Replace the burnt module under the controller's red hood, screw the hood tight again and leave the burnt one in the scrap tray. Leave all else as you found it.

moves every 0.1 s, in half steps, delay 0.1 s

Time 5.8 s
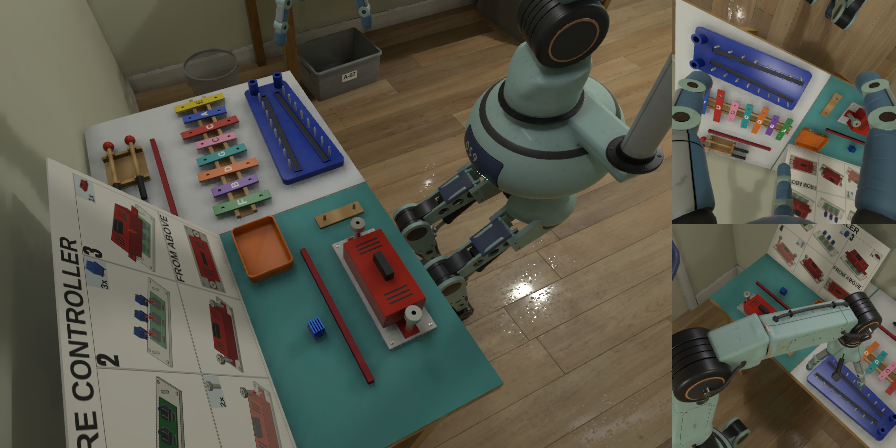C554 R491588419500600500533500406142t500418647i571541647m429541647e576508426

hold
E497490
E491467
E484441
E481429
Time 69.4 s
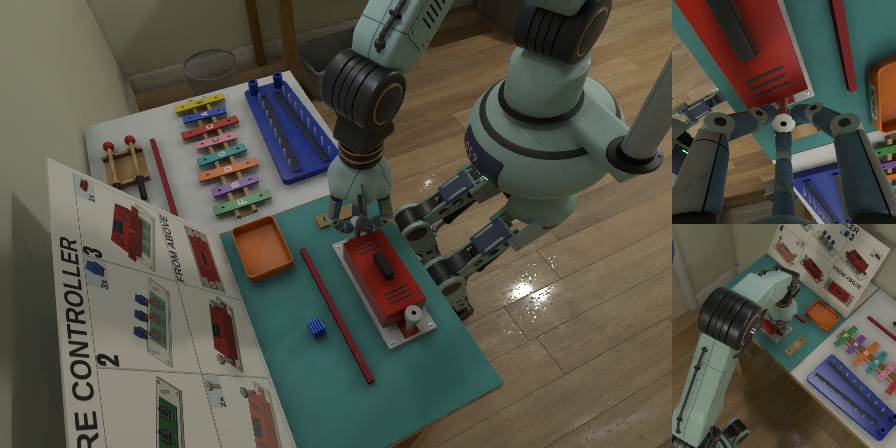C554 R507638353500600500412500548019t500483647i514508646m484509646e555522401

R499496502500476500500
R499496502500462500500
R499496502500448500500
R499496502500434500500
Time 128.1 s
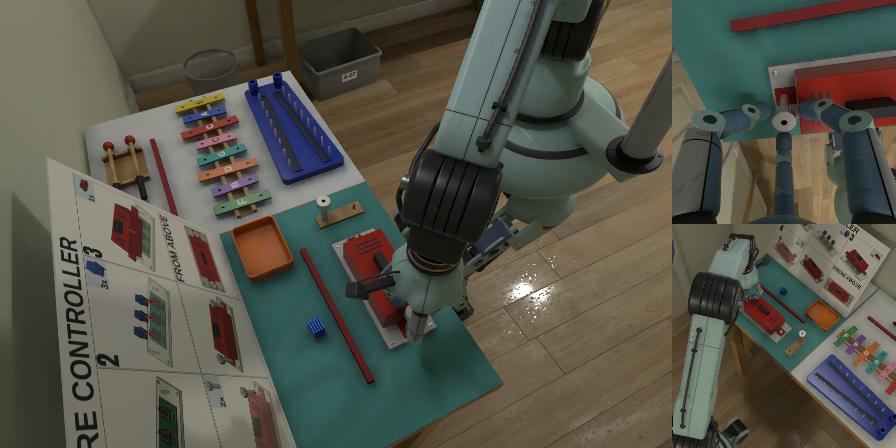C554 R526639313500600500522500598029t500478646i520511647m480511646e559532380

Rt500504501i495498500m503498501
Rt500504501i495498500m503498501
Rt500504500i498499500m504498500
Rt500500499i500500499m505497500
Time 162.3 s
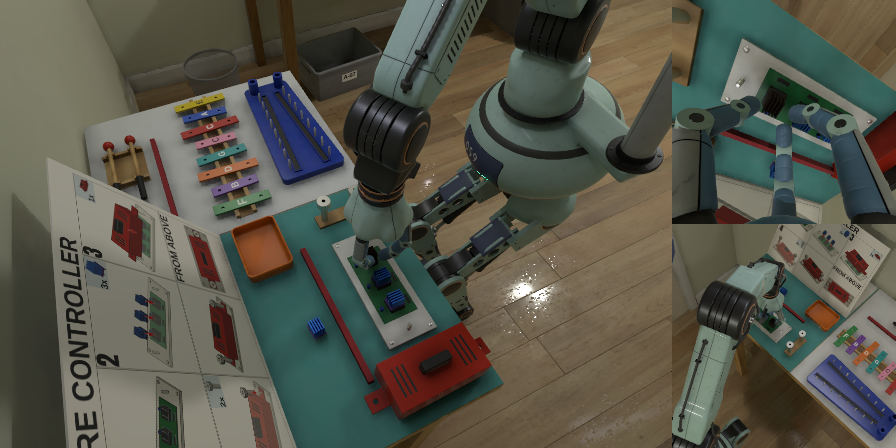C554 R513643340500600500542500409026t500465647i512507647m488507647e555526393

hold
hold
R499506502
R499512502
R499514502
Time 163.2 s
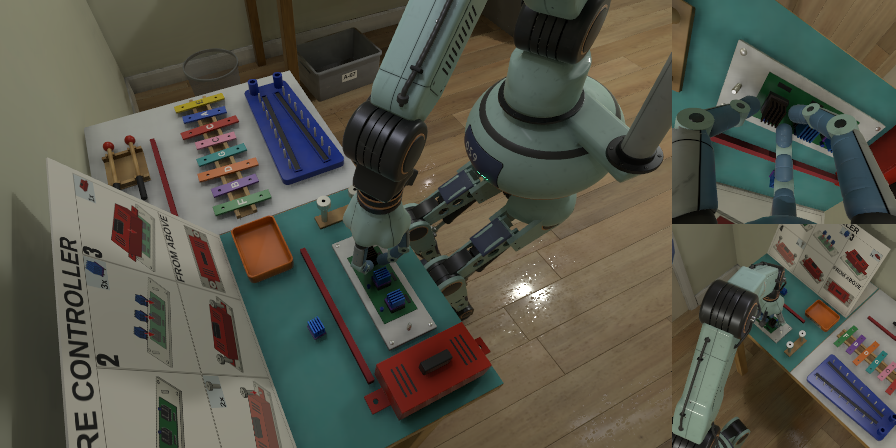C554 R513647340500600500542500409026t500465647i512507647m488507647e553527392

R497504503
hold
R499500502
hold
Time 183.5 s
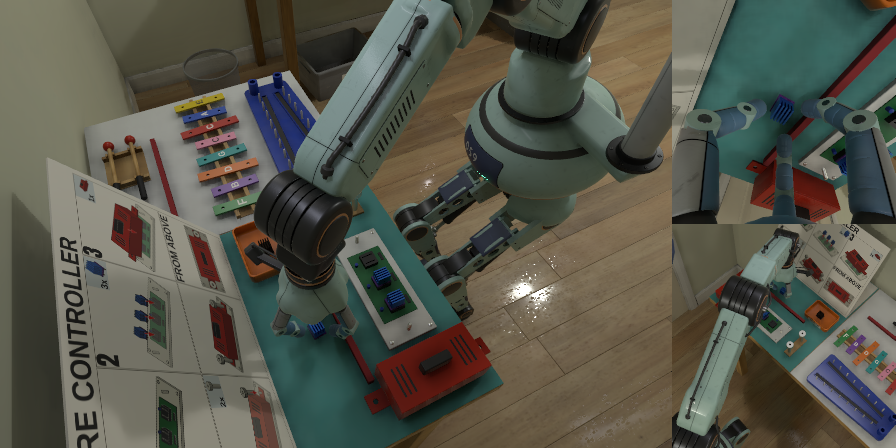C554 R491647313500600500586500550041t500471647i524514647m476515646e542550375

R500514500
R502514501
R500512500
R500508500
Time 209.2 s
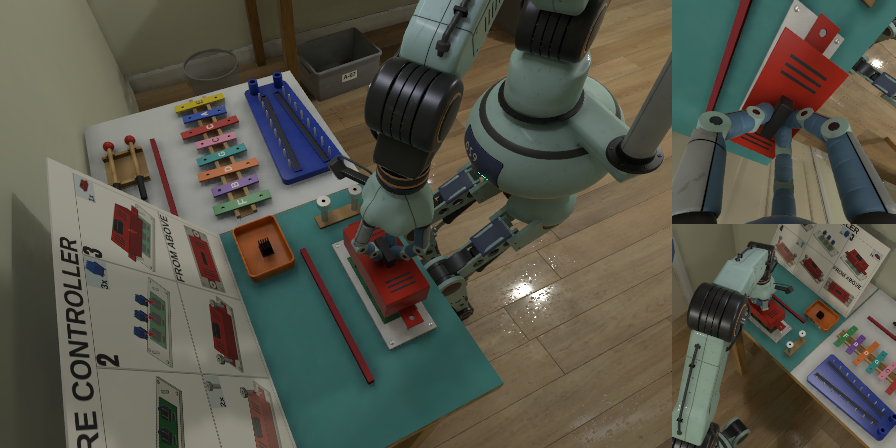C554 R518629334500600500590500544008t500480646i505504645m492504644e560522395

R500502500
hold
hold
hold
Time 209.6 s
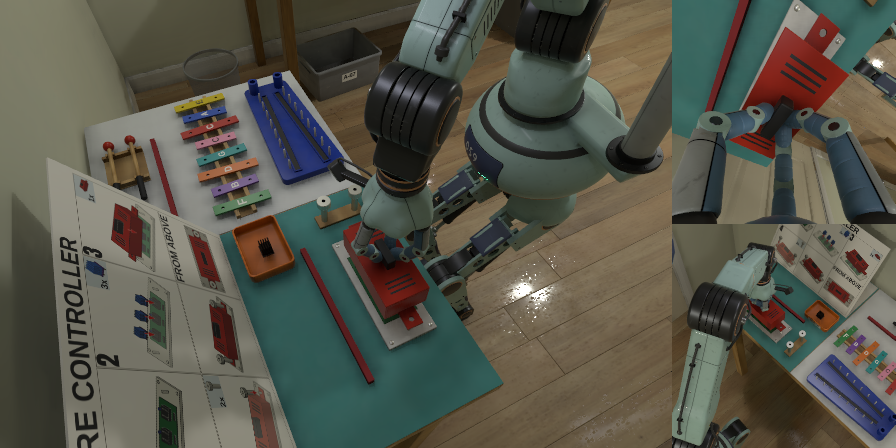C554 R518630333500600500590500544008t500480646i505504645m492504644e560522395

R500502500500498500500
R500504500500496500500
R499506502
R499508502
R500508500
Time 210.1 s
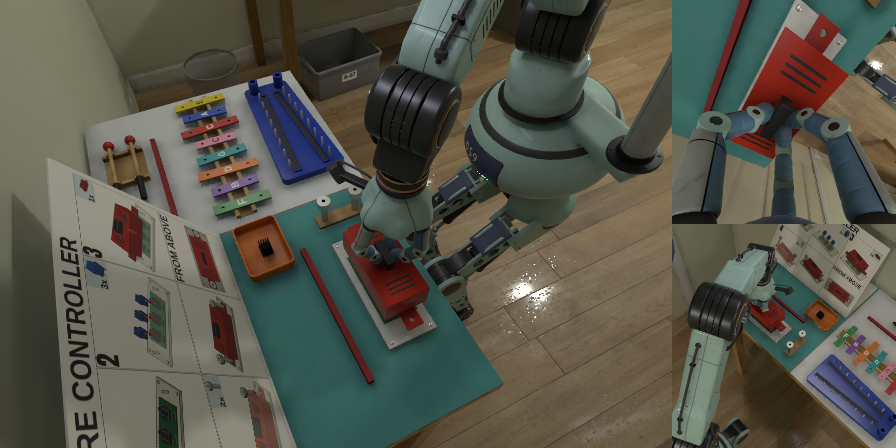C554 R518631334500600500589500546008t500480646i505504645m492504644e559522395

R501510498
R501510498
R500508500
R500506500
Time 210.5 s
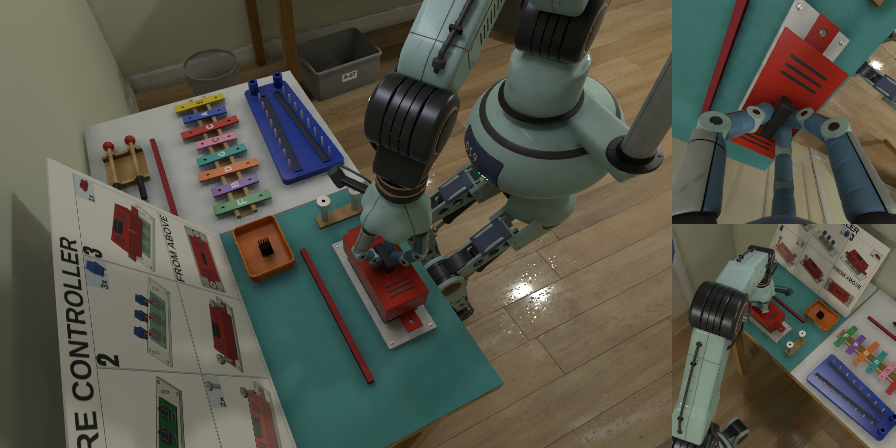C554 R518633333500600500589500546008t500480646i505504645m492504644e559523394

R500506500
hold
hold
R499500502
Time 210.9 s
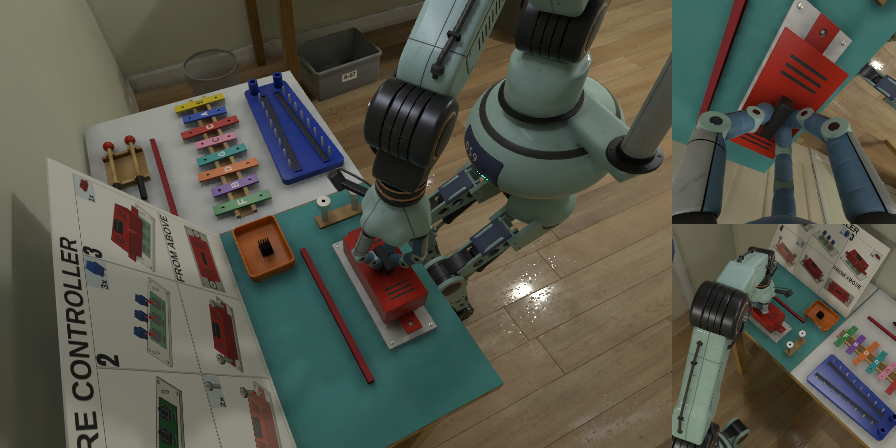C554 R518634333500600500589500546008t500480646i505504645m492504644e559523393

hold
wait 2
R501500498
R501502498
R500504500
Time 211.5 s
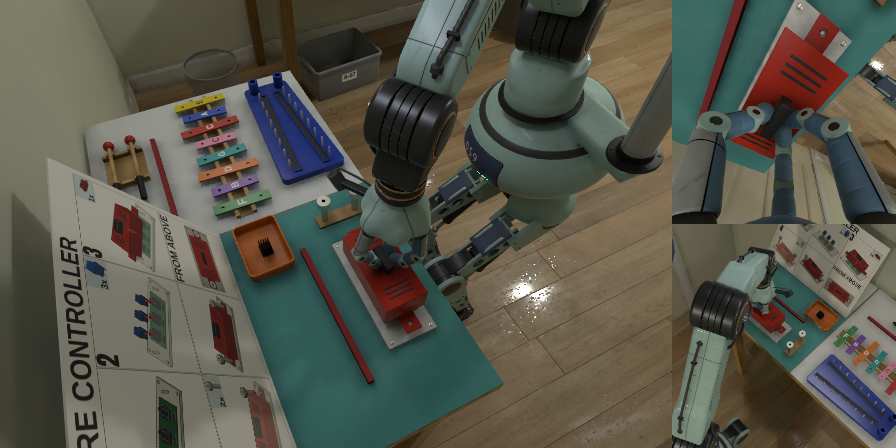C554 R518634334500600500589500546008t500480646i505504645m492504644e559523394

R499504502
R500504500
R500506500
R500506500
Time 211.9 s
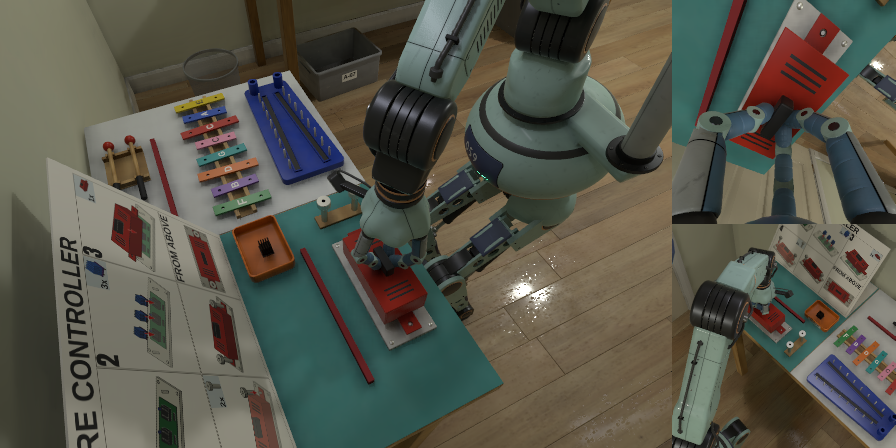C554 R518635334500600500589500546008t500480646i505504645m492504644e558524393

R500506500
R500508500
R500508500
R500508500
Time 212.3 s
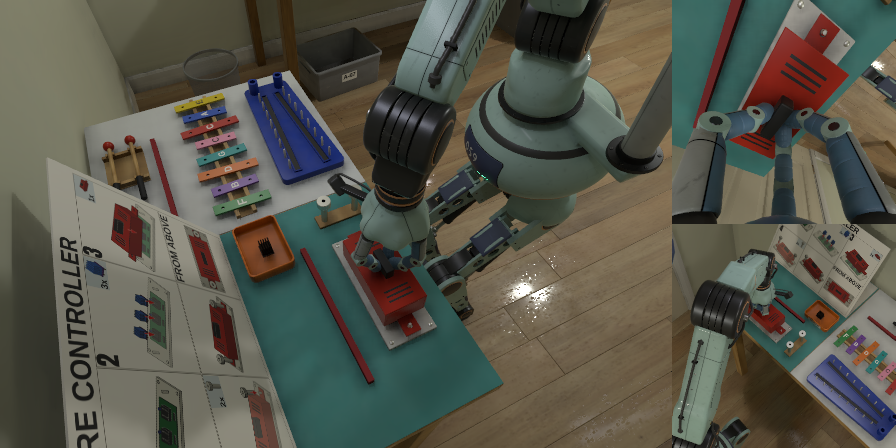C554 R518637333500600500589500546008t500480646i505504645m492504644e558524392

R500508500
R500506500
R500506500
hold
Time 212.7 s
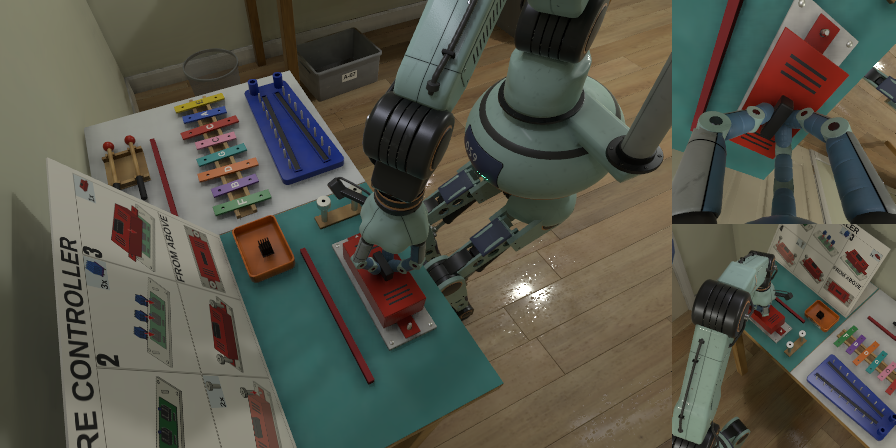C554 R518639333500600500589500546008t500480646i505504645m492504644e557525392

R500504500
hold
hold
hold
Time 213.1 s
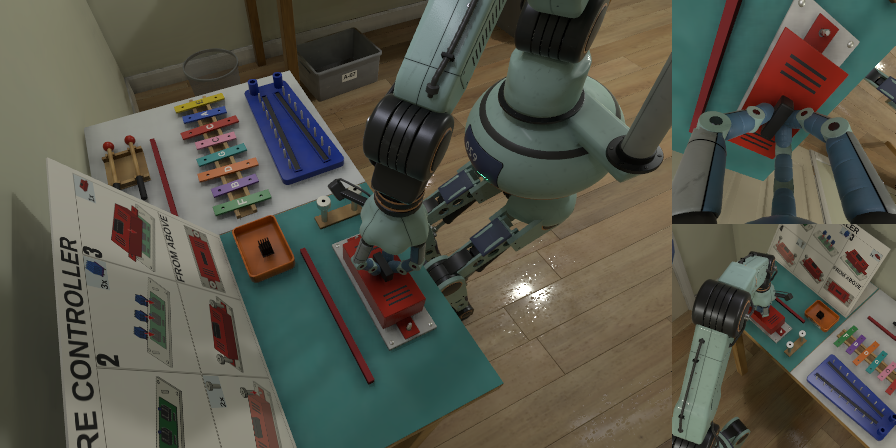C554 R518639334500600500589500546008t500480646i505504645m492504644e557525392

R500502500t500510495i497495497m501496498
Rt500499500i499500500m501500500
Rt500498500i502501500m498501500
Rt500496500i504501500m496501500
Rt500490500i516507500m488506501
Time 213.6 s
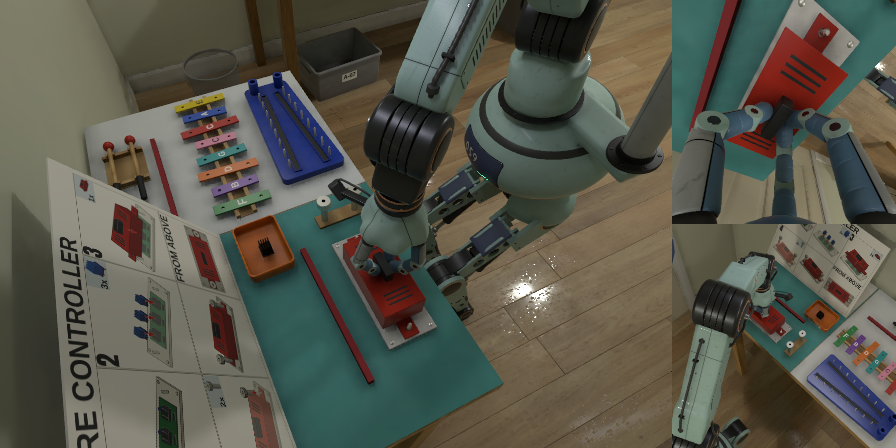C554 R518639334500600500589500546012t500477646i506506645m490506644e557525392

Rt500489500i521509501m484508502
Rt500495500m487507502
Rt500502500i508504501m493504502
Ri501501501m498502501
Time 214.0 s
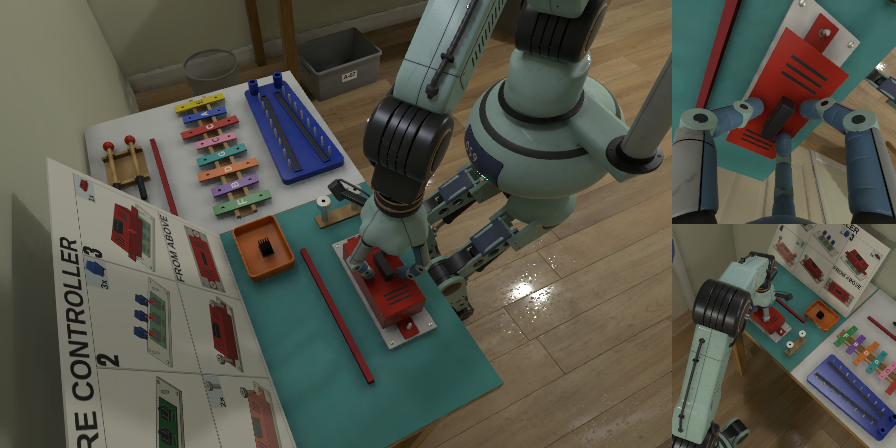C554 R518640334500600500589500546042t500470646i525515646m476513646e557525392

hold
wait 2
R500498500
R500496500
R500492500
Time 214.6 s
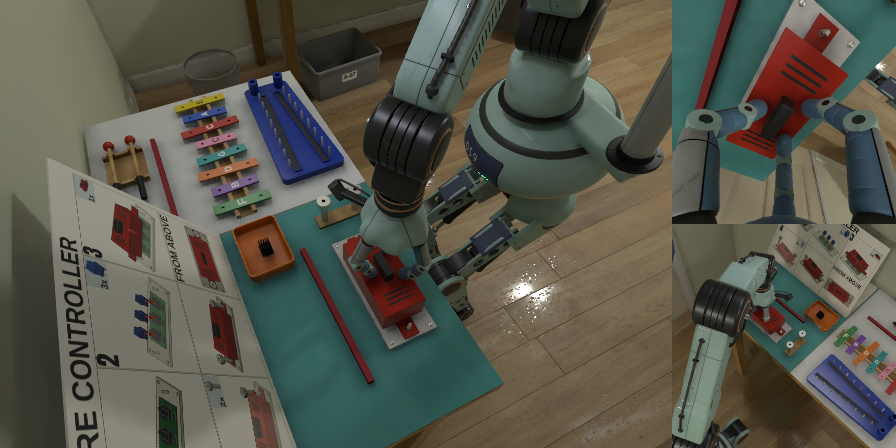C554 R518639334500600500589500546040t500472646i524514647m476514646e557525392

R500484500
R500478500
R500474500
R500480500
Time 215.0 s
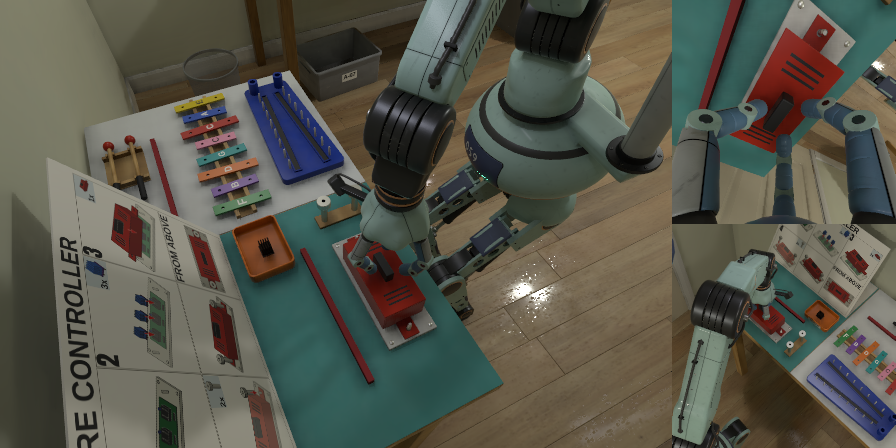C554 R518635334500600500589500546040t500472646i524514647m476514646e558523393

hold
R500498500
hold
hold
R496500505500502500500
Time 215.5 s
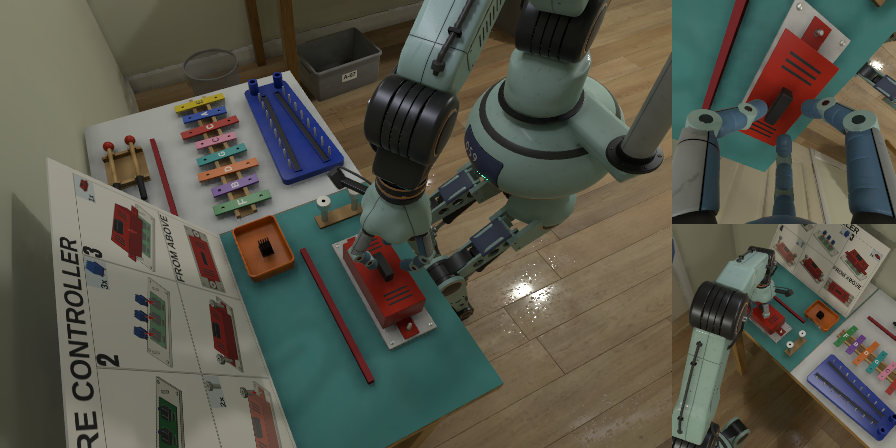C554 R518633334500600500589500546040t500472646i524514647m476514646e559523394

R492498507500506500500
R487494514500508500500
R483492523500506500500
R478494530500506500500
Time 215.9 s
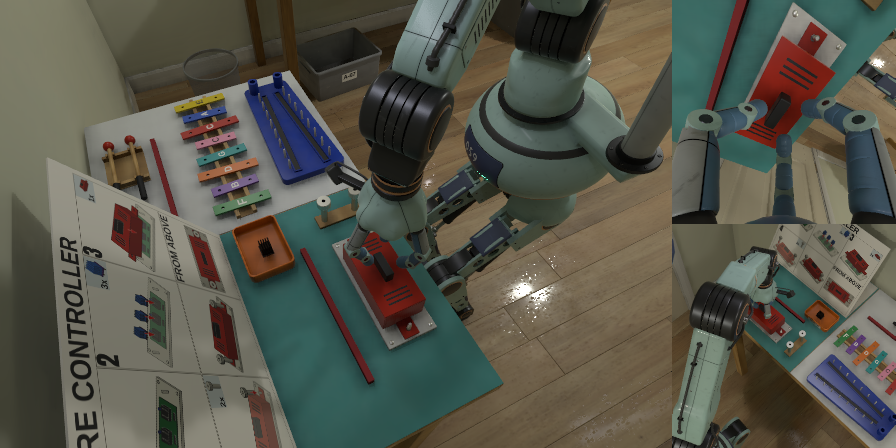C554 R516633335500600500591500542040t500472646i524514647m476514646e558523395

R474494534500508500500
R470496537500508500500
R468498543500508500500
R467500544502510501500
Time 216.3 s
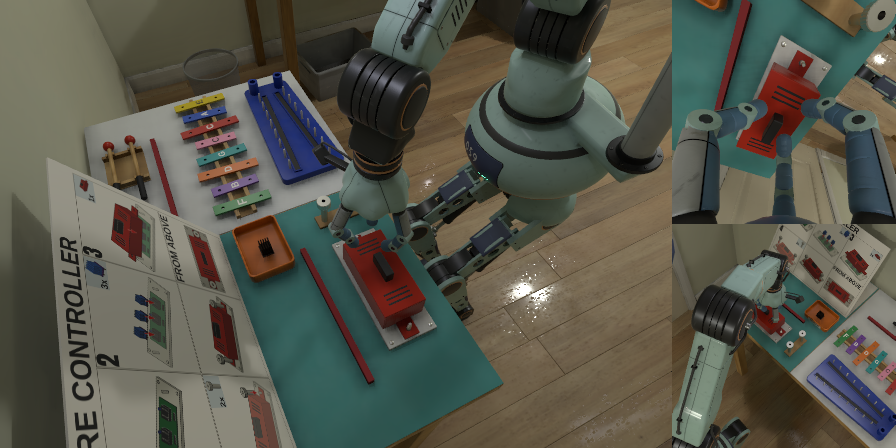C554 R511632343500600499593500538040t500472646i524514647m476514646e558521399

R466500546502510501500
R466498546500508500500
R466498546500508500500
R467504544500508500500
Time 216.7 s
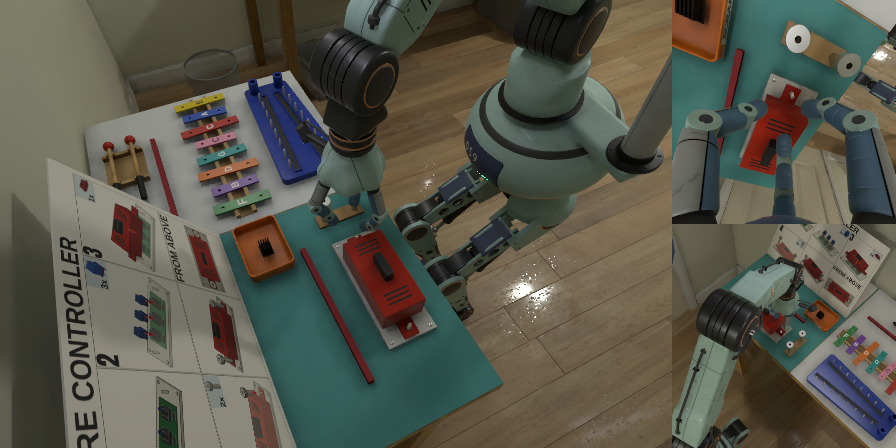C554 R503631353500600500595500531040t500472646i524514647m476514646e556521403

R470508542502508501500
R473512536502508501500
R475514531500508500500
R479512523500508500500
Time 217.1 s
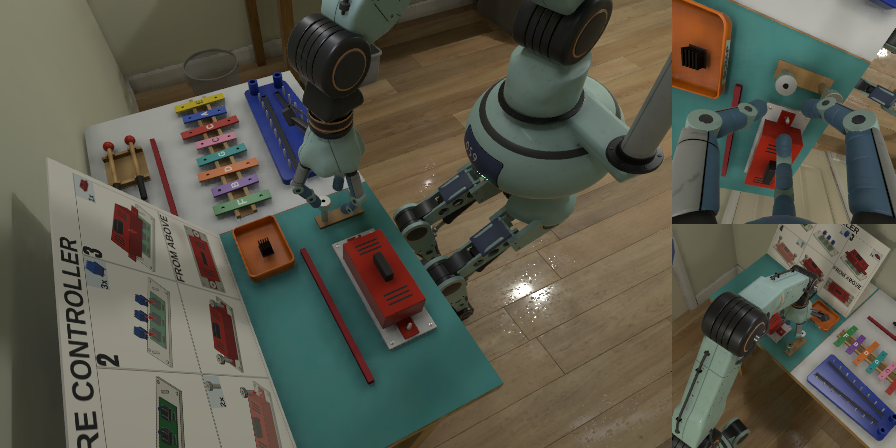C554 R497633362500600500597500525040t500472646i524514647m476514646e554521405

R484510517500506500500
R491508509500504500500
R498506505502504501500
hold
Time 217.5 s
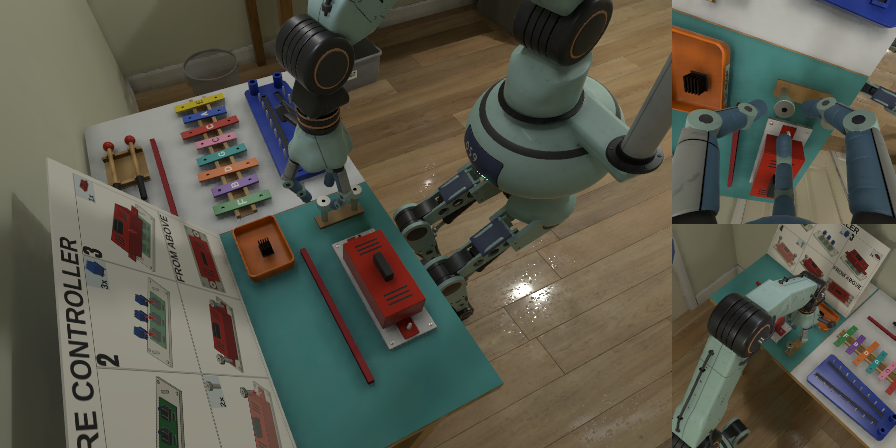C554 R493635366500600500598500520040t500472646i524514647m476514646e551522406

R500502500500500500500
hold
hold
R500504500
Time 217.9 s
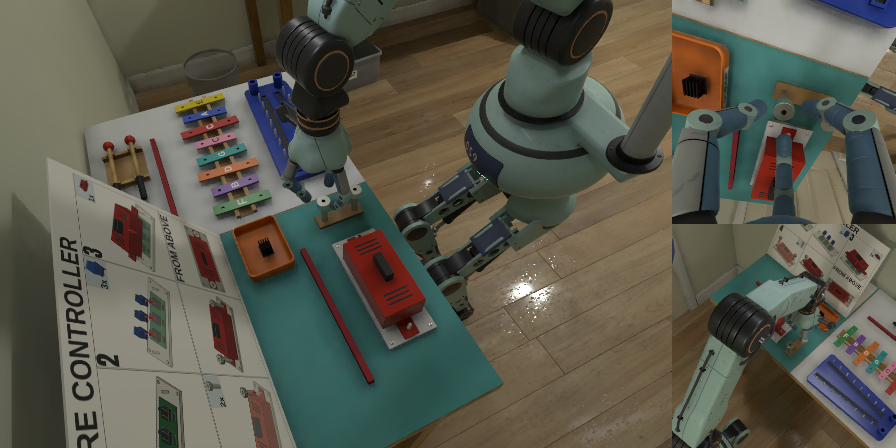C554 R493636366500600500598500520040t500472646i524514647m476514646e551522406

R500508500
R500512500
R500514500
R500514500
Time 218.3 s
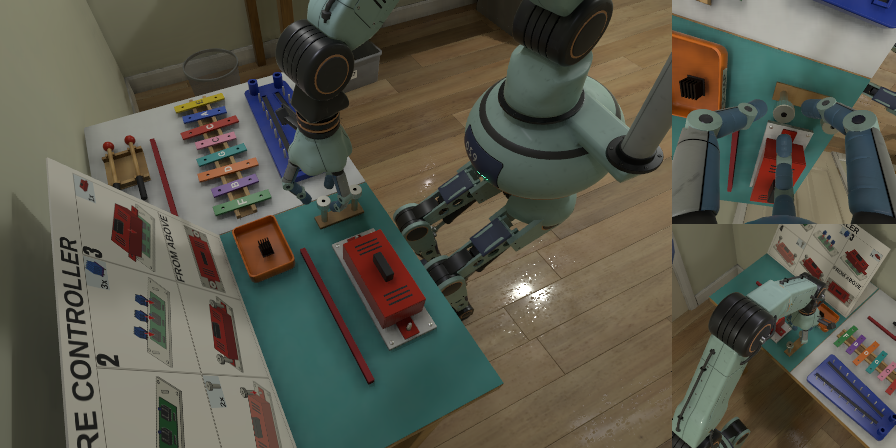C554 R493638366500600500598500520040t500472646i524514647m476514646e550523405

R500514500
R500512500
R500510500
R500506500
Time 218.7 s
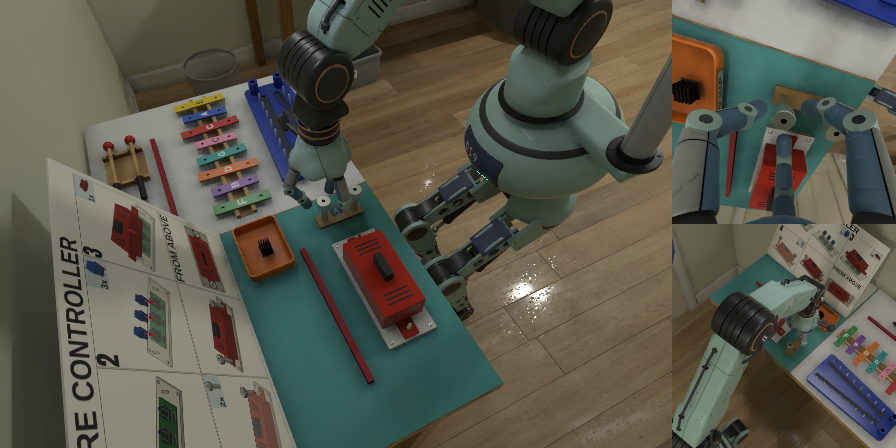C554 R493641366500600500598500520040t500472646i524514647m476514646e549524404

hold
hold
Rt500505500i496497500m504498500
hold
Rt500505500i496497500m504498500
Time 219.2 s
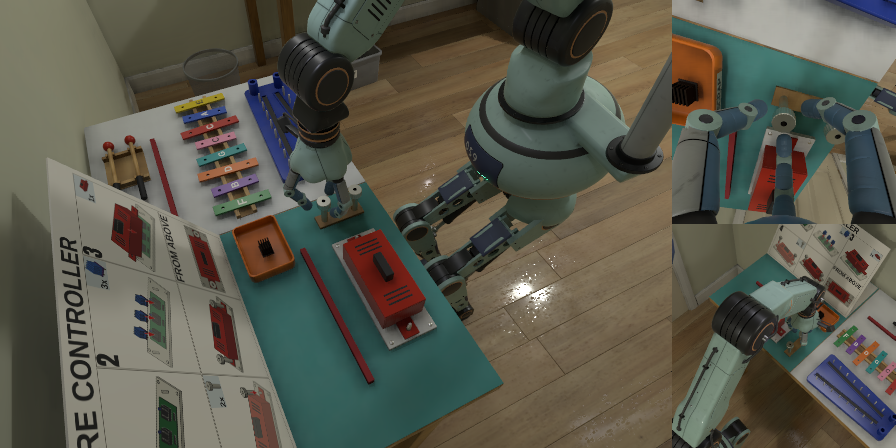C554 R493641366500600500598500520038t500473646i524514647m476514646e549524404

Rt500505500i495497500m504498500
Rt500505500i495498500m504498500
Rt500505500i495497500m504497500
Rt500505500i495497500m504497500
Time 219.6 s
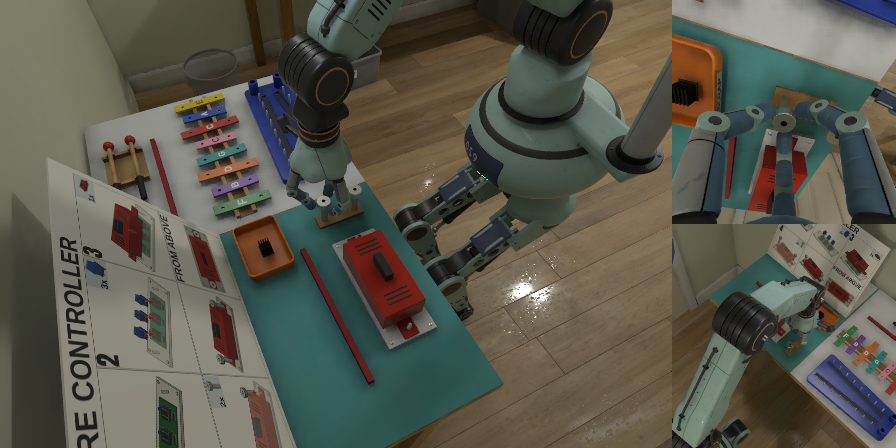C554 R493641366500600500598500520024t500481646i517510647m482511647e549524404

Rt500502500i498498500m504497500
Rt500503498i495497497m504498498
Rt500508496i489494494m510494495
Rt500513493i484491490m516491490
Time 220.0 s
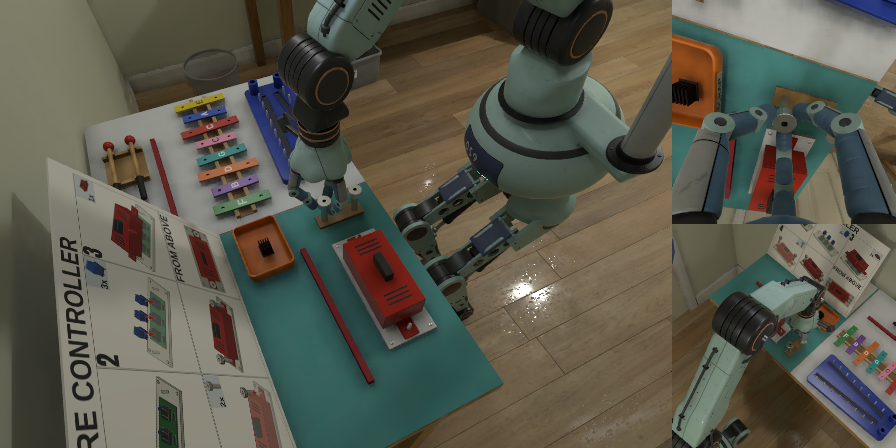C554 R493641366500600500598500520021t500482647i516509647m483510647e549524404

Ri484491491
hold
Rm515492492
hold
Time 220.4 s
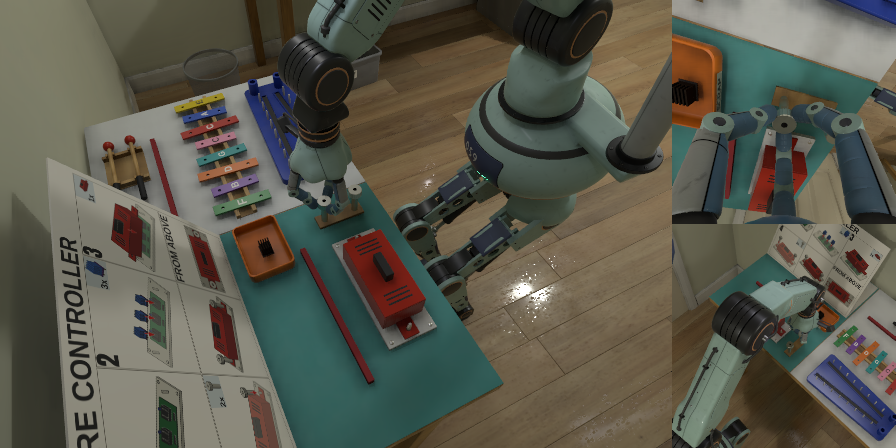C554 R493641366500600500598500520019t500483646i515509646m484509646e549524404

hold
R500498500
R500496500
R500492500
R501490498
R501488498
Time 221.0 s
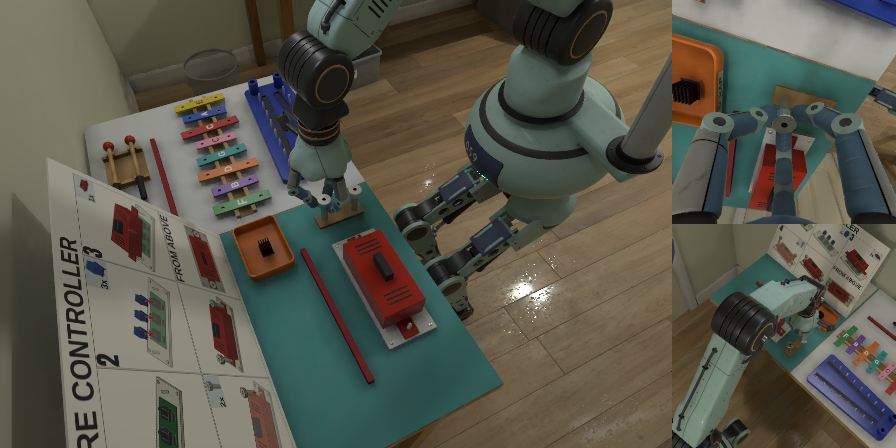C554 R493640366500600500598500520019t500483646i515509646m484509646e549524405

R498484499
R497482501
R497484501
R499484502i486490492
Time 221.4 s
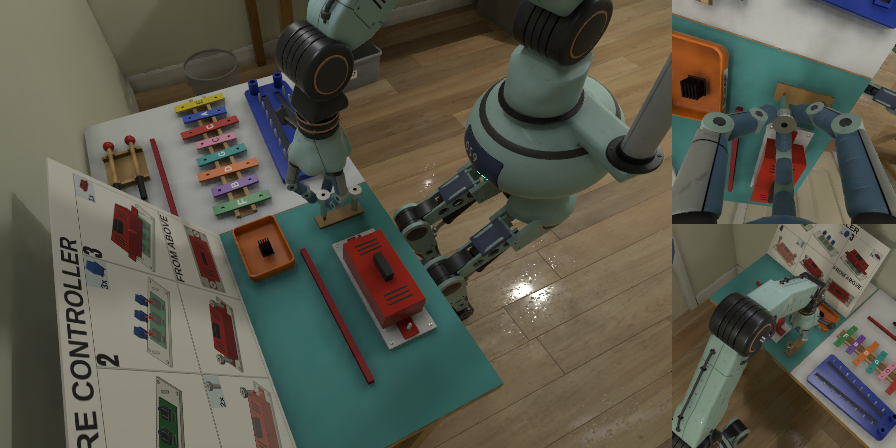C554 R493637366500600500598500520019t500483646i515509646m484509646e550523405

R502484501
R503486499500498500500
R503488497500496500500
R507492494500492500500
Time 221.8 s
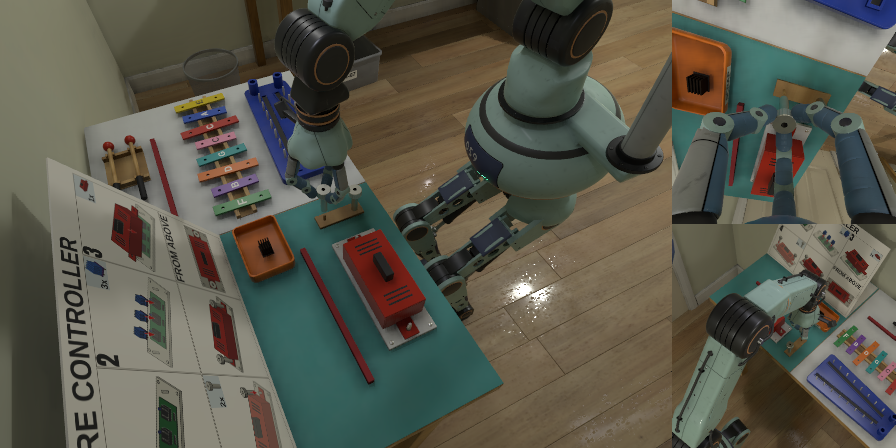C554 R493633366500600500598500521019t500483646i515508646m484509646e552521406

R511494490500490500500
R516496483500490500500
R520500480500488500500
R524502480500488500500
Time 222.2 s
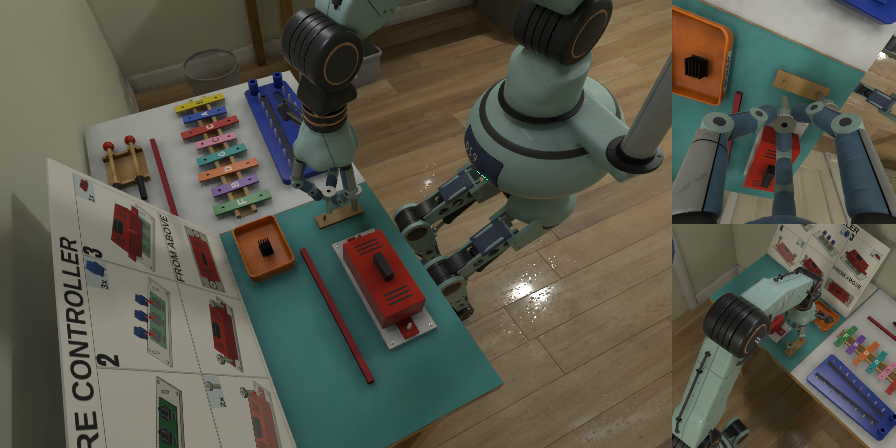C554 R496632363500600500596500528019t500483646i515508646m484509646e553521406

R525502478500488500500
R525500478500488500500
R524498476500488500500
R524500476500488500500
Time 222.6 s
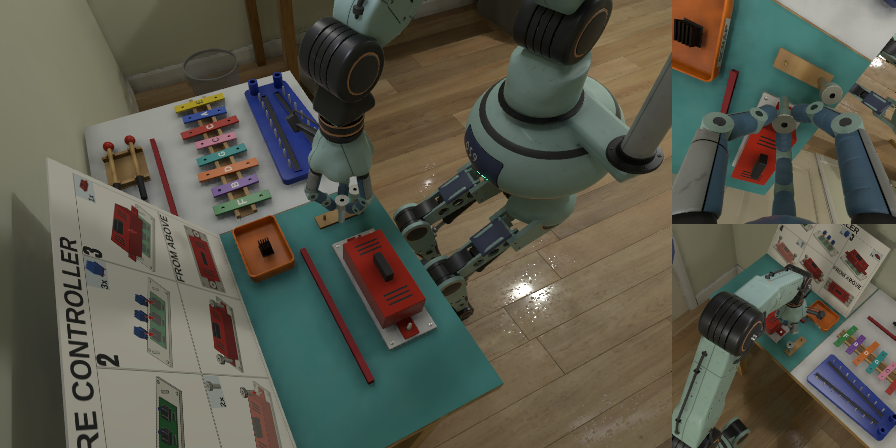C554 R502632358499600500593500538019t500483646i515508646m484509646e556520404

R523502478499488497500
R521504483499488497500
R516504488500490500500
R510506492500492500500
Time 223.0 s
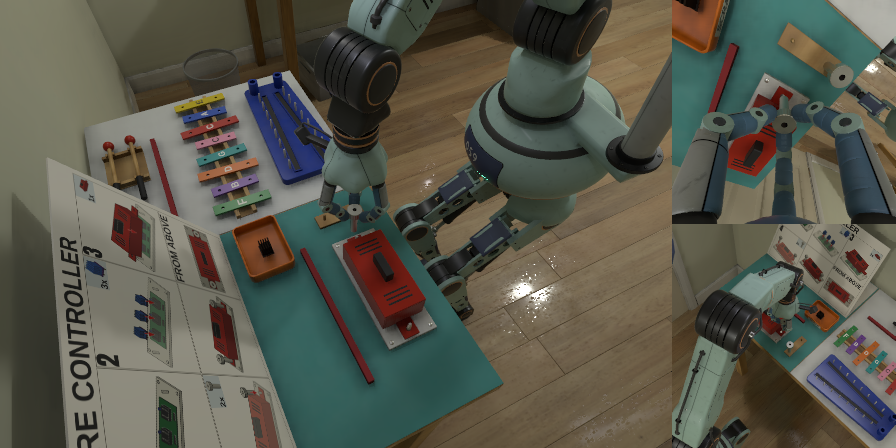C554 R506633354500600500589500545019t500483646i515508646m484509646e557520403

R505506494500492500500
R502504496
R501502498
R500502500
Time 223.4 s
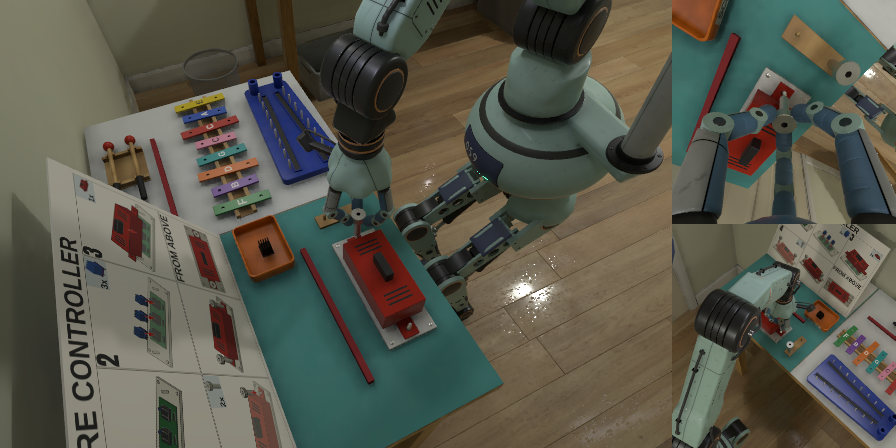C554 R507634353500600500587500549019t500483646i515508646m484509646e557520402

hold
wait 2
R502502501
R502504501
R500506500
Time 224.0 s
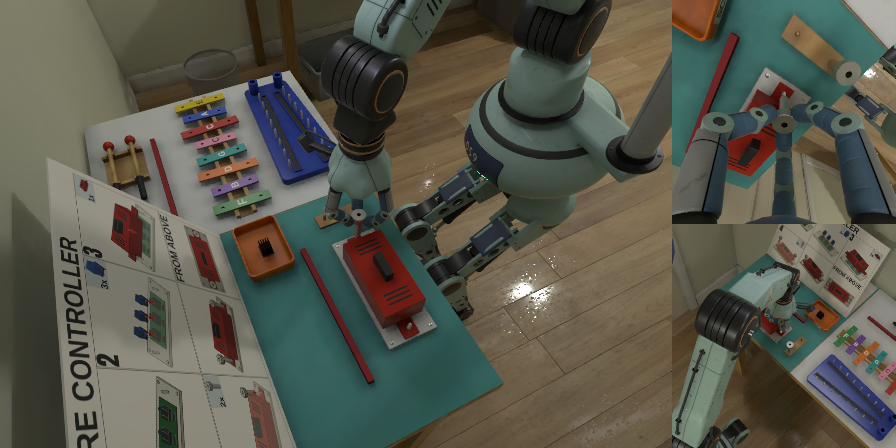C554 R507635353500600500587500549019t500483646i515508646m484509646e557520402

R500506500
R500504500
R499504502
R499504502
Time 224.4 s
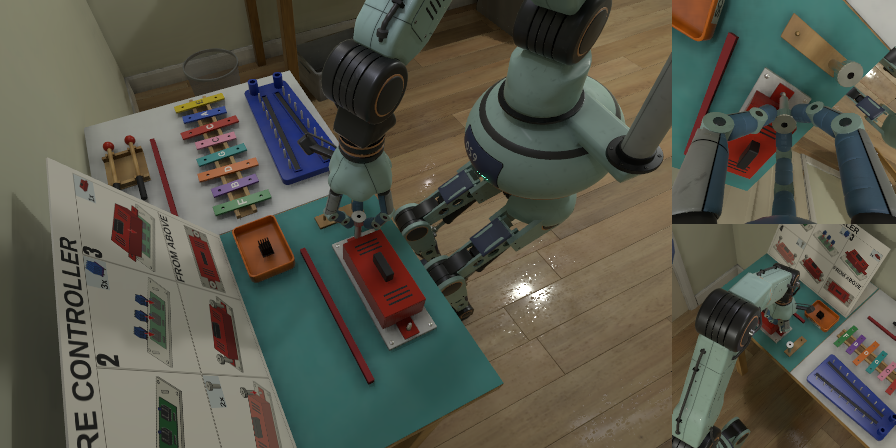C554 R507636353500600500587500549019t500483646i515508646m484509646e556521402

R500504500
R500504500
R500506500
R500506500
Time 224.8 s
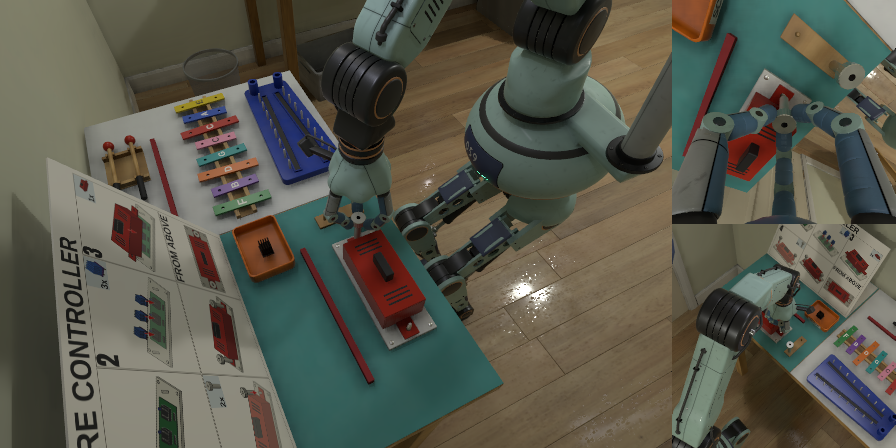C554 R507637353500600500587500549019t500483646i515508646m484509646e556521402

R501506498
R500506500
R500506500
R500506500
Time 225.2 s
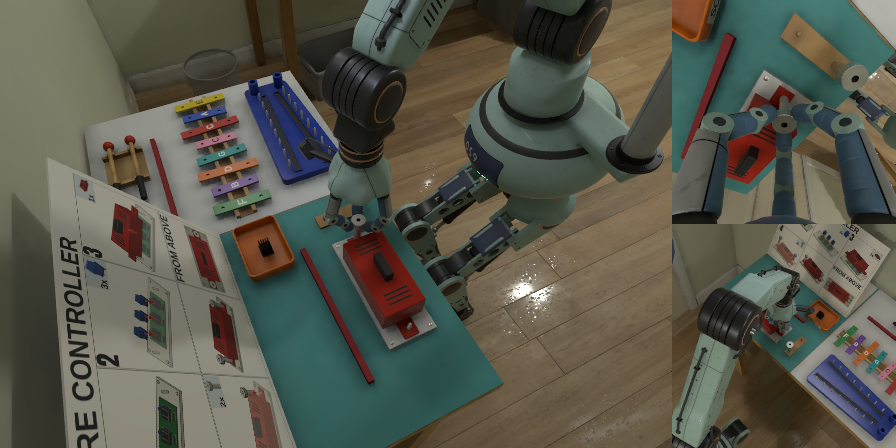C554 R507638353500600500587500549019t500483646i515508646m484509646e555521401

R500504500
hold
R500502500
hold
hold
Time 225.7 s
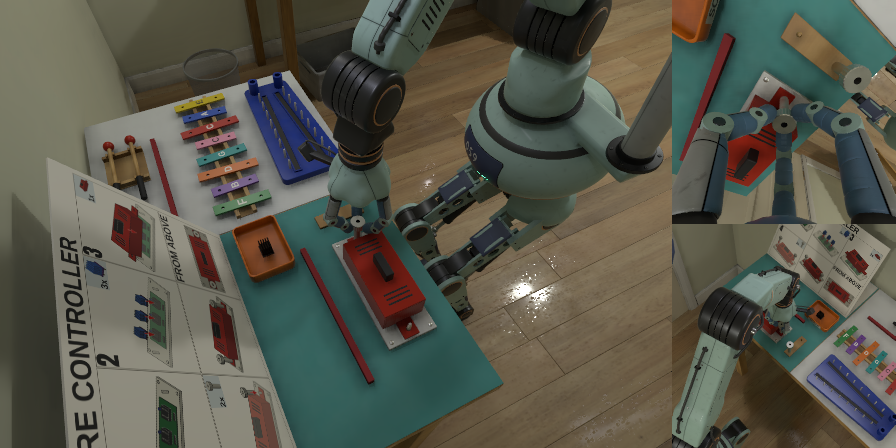C554 R507639353500600500587500549019t500483646i515508646m484509646e555522401

hold
R499502502500502500500
R500502500500512500500
R500502500500524500500
R500502500500538500500
R500502500500552500500
